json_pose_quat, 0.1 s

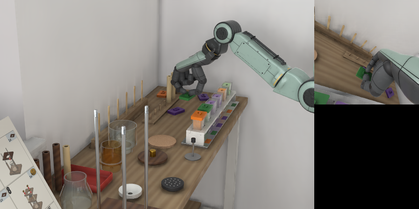R 495 317 84, 1 1 -100, 77 64 1, 2, tips 23 40 129, 25 68 130, 8 53 78, -14 51 70. Base. Camera -1054 955 681, 88 -30 -35, -32 -95 1
{"arm": {"position": [0.495, 0.317, 0.084], "rotation": [0.001, 0.424, 0.906, 0.004], "gripper": 0.002, "thumb": [0.023, 0.040, 0.129], "index": [0.025, 0.068, 0.130], "middle": [0.008, 0.053, 0.078], "ring": [-0.014, 0.051, 0.070]}, "base": [0.000, 0.000, 0.000]}

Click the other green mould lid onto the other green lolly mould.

{"arm": {"position": [0.496, 0.315, 0.109], "rotation": [0.000, 0.423, 0.906, 0.002], "gripper": 0.000, "thumb": [0.022, 0.043, 0.127], "index": [0.025, 0.065, 0.129]}}
